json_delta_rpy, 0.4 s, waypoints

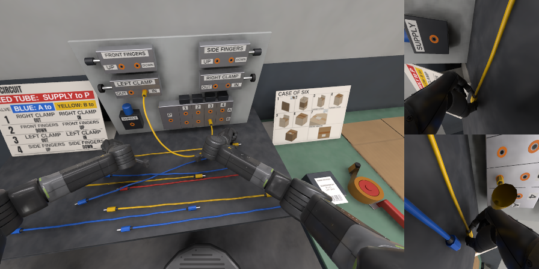R 554 -147 12, 13 -69 -71, 99 13 6, 6, tips 13 31 124, 15 61 125, 7 43 74, -10 40 67, -22 39 60. L 480 406 12, -5 71 -71, -99 -13 -6, 5, tips 13 -32 124, 15 -61 125, 7 -43 74, -10 -40 67, -22 -39 60. Base. Head 0 48. Camera 70 2 619, 67 0 -74, 0 -100 0

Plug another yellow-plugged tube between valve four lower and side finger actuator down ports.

{"right": {"position": {"x": 0.2, "y": -0.8, "z": -1.3}, "grip": 0.00, "thumb": {"thumb_x": 2.2, "thumb_y": 2.1, "thumb_z": 0.2}, "index": {"index_x": 0.1, "index_y": -3.0, "index_z": 0.4}, "middle": {"middle_x": -0.9, "middle_y": -0.1, "middle_z": -0.3}, "ring": {"ring_x": -0.1, "ring_y": 0.0, "ring_z": 0.1}, "little": {"little_x": 0.4, "little_y": -0.2, "little_z": -0.5}}, "left": {"position": {"x": 0.0, "y": 0.3, "z": -1.0}, "grip": 0.00, "thumb": {"thumb_x": 2.9, "thumb_y": -10.9, "thumb_z": -2.7}, "index": {"index_x": 2.0, "index_y": 10.0, "index_z": -2.6}, "middle": {"middle_x": 0.0, "middle_y": 0.0, "middle_z": -1.0}, "ring": {"ring_x": 0.0, "ring_y": 0.0, "ring_z": -2.0}, "little": {"little_x": 0.5, "little_y": -0.3, "little_z": -0.8}}, "base": {"forward": -0.1, "left": 0.0, "turn_left": 0.0}}
